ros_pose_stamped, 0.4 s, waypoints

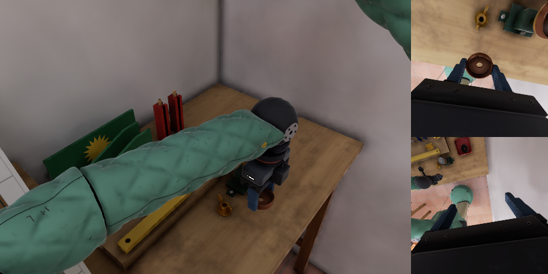R 503 -541 681, 0 0 -100, 0 -100 0, 110. L 553 -157 114, 1 0 -100, -2 -100 0, 57. Camera 352 269 668, 50 -59 -64, -77 -64 -2
right_pose: {position: {x: 0.5028, y: -0.5414, z: 0.6806}, orientation: {x: -1.000, y: 0.000, z: 0.001, w: 0.001}}
right_gripper: {position: 0.1100}
left_pose: {position: {x: 0.5530, y: -0.1573, z: 0.1142}, orientation: {x: 1.000, y: -0.012, z: 0.004, w: 0.002}}
left_gripper: {position: 0.0568}

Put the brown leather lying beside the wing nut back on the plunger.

right_pose: {position: {x: 0.5030, y: -0.5409, z: 0.6808}, orientation: {x: -1.000, y: -0.001, z: 0.001, w: 0.001}}
left_pose: {position: {x: 0.5852, y: -0.1847, z: 0.1905}, orientation: {x: 1.000, y: -0.012, z: 0.002, w: 0.001}}
left_gripper: {position: 0.0469}
